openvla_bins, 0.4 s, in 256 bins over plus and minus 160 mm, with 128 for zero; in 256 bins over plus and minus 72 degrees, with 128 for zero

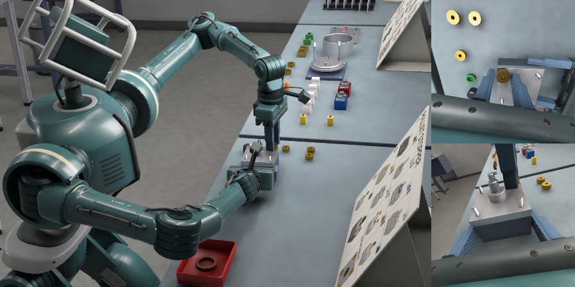R 110 66 1849, 24 -19 95, 97 5 -24, 84. L 149 -2 1872, 7 89 46, -42 44 -79, 31. Base. Camera 943, -7 -89 -46

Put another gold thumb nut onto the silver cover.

128 128 128 128 128 128 171 136 111 125 123 70 98 71 128 128 128
